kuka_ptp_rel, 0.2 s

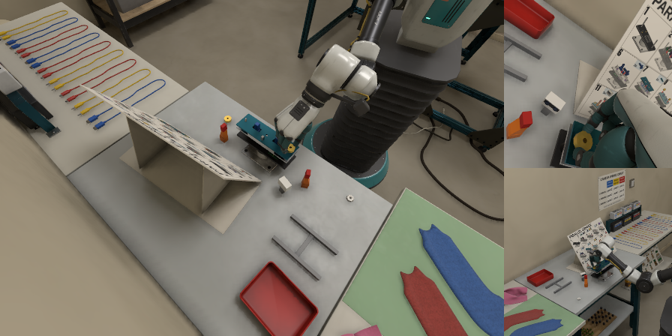R joints 55 -2 79 -18 -93 21, 660 -258 113, -1 0 -100, 90 -44 -1, 9, tips 16 30 124, 16 65 125, 6 43 69, -10 40 61, -21 40 55. Torso joints 249. Base. Camera 1039 -203 630, -45 -20 -87, -44 90 2

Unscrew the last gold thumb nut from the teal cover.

PTP_REL {A1 0.14, A2 6.13, A3 2.12, A4 20.27, A5 -0.94, A6 -18.95}
GRIP(0.0)
SET_middle({middle_x 0.0, middle_y 0.1, middle_z -1.5})
SET_ring({ring_x 0.0, ring_y -0.1, ring_z -1.6})
SET_little({little_x -0.5, little_y -0.8, little_z -1.4})
